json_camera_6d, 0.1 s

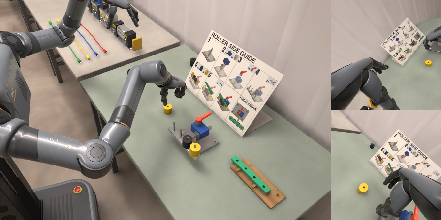R 28 -49 1128, 0 72 69, 73 -47 49, 58, tips 17 9 123, 27 84 125, 6 84 124, -13 40 67. L -183 -366 1174, 0 72 70, -95 21 -21, 96, tips 17 13 122, 29 -106 123, 6 -107 125, -18 -107 121. Base. Camera 892, 0 -72 -70
{"right": {"position": [0.028, -0.049, 1.128], "rotation": [-0.684, -0.505, 0.527, 0.730, -0.475, 0.492], "gripper": 0.058, "thumb": [0.017, 0.009, 0.123], "index": [0.027, 0.084, 0.125], "middle": [0.006, 0.084, 0.124], "ring": [-0.013, 0.040, 0.067]}, "left": {"position": [-0.183, -0.366, 1.174], "rotation": [0.298, 0.665, -0.685, -0.955, 0.208, -0.213], "gripper": 0.096, "thumb": [0.017, 0.013, 0.122], "index": [0.029, -0.106, 0.123], "middle": [0.006, -0.107, 0.125], "ring": [-0.018, -0.107, 0.121]}, "base": [0.000, 0.000, 0.000]}

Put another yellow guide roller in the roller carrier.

{"right": {"position": [0.017, -0.051, 1.178], "rotation": [-0.711, -0.488, 0.505, 0.703, -0.496, 0.510], "gripper": 0.058, "thumb": [0.017, 0.009, 0.123], "index": [0.027, 0.084, 0.125], "middle": [0.006, 0.084, 0.124], "ring": [-0.013, 0.040, 0.066]}, "left": {"position": [-0.183, -0.366, 1.173], "rotation": [0.297, 0.664, -0.686, -0.955, 0.208, -0.213], "gripper": 0.096, "thumb": [0.017, 0.013, 0.122], "index": [0.029, -0.106, 0.123], "middle": [0.006, -0.107, 0.125], "ring": [-0.018, -0.107, 0.121]}, "base": [0.000, 0.000, 0.000]}
